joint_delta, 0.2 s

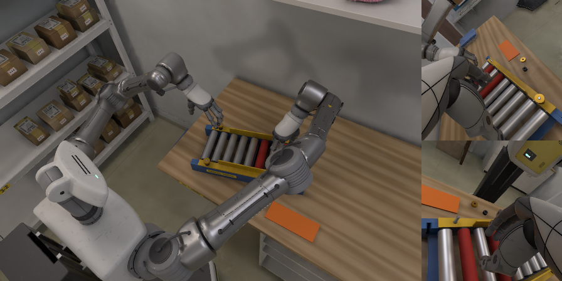R joints 94 44 -111 40 -38 111 29, 666 -265 156, -1 0 -100, -94 34 1, 36, tips 14 24 134, 25 77 135, 7 76 135, -11 43 71. L joints 71 43 -35 115 97 -85 -2, 557 29 259, 0 0 -100, -7 100 0, 104, tips 9 10 133, 25 -112 135, 6 -113 135, -11 -113 131. Torso joints 630. Base. Camera 59 -505 1103, 41 43 -80, 59 -80 -12

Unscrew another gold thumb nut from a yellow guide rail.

R500500500500500500500501t500499500i500500500m500499500r500500499 L495484505483545483410500
